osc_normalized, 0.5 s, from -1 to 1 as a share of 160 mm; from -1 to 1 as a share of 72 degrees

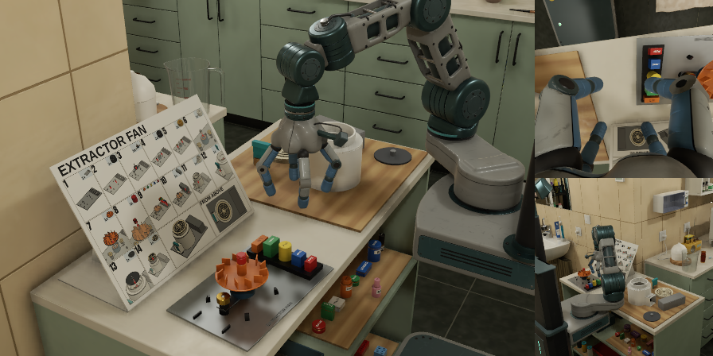R 383 251 143, 1 0 -100, 79 61 0, 92, tips 0 -56 158, 55 0 157, 0 56 157, -56 0 158. Base. Camera -175 1287 797, 46 -75 -47, -86 -51 -1

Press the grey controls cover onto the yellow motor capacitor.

[0.115, -0.548, 0.147, 0.004, 0.002, -0.025, -0.15, 0.000, 0.000, 0.000, 0.000, 0.000, 0.000, 0.000, 0.000, 0.000, 0.000, 0.000, 0.000, 0.000, 0.000, 0.000]
